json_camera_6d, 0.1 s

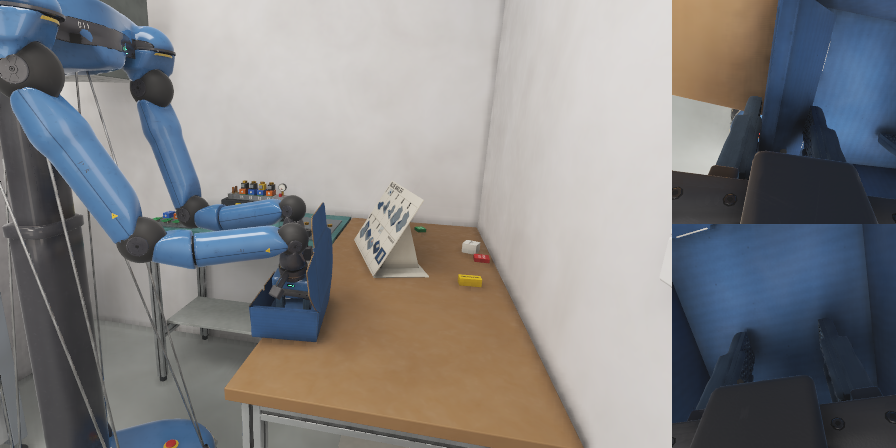R -107 230 1045, -3 88 48, 99 11 -13, 56. L -107 176 1158, 5 98 21, -12 21 -97, 37. Base. Camera 507, 3 -97 -25
{"right": {"position": [-0.107, 0.230, 1.045], "rotation": [0.169, -0.470, 0.866, 0.985, 0.107, -0.134], "gripper": 0.056}, "left": {"position": [-0.107, 0.176, 1.158], "rotation": [0.991, -0.027, -0.128, -0.119, 0.213, -0.970], "gripper": 0.037}, "base": [0.000, 0.000, 0.000]}

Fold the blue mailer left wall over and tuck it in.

{"right": {"position": [-0.109, 0.235, 1.046], "rotation": [0.172, -0.470, 0.866, 0.984, 0.122, -0.130], "gripper": 0.056}, "left": {"position": [-0.108, 0.190, 1.163], "rotation": [0.991, -0.023, -0.135, -0.122, 0.301, -0.946], "gripper": 0.034}, "base": [0.000, 0.000, 0.000]}
